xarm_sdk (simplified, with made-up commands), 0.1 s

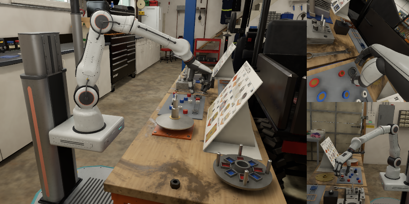R 588 343 52, 4 3 -100, 77 64 5, 54, tips 22 29 177, 34 104 178, 9 104 178, -14 57 94, -30 55 85. Base. Camera 647 -954 419, -23 91 -33, 97 25 1
arm.set_servo_cartesian([587.9, 343.1, 52.4, 177.1, 0.0, 129.6])
arm.set_gripper_position(338)
arm.move_thumb(21.8, 28.8, 176.7)
arm.move_index(33.7, 104.3, 177.9)
arm.move_middle(9.1, 104.3, 177.8)
arm.move_ring(-13.7, 56.8, 94.2)
arm.move_little(-30.1, 55.3, 85.0)
base.move(0.0, 0.0, 0.0)

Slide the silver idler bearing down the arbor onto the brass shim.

arm.set_servo_cartesian([587.3, 343.3, 48.1, 177.2, 0.0, 129.6])
arm.set_gripper_position(340)
arm.move_thumb(21.7, 29.0, 176.7)
arm.move_middle(9.1, 104.6, 177.7)
arm.move_ring(-13.8, 57.7, 93.4)
arm.move_little(-29.8, 55.3, 85.1)
base.move(0.1, 0.1, 0.0)
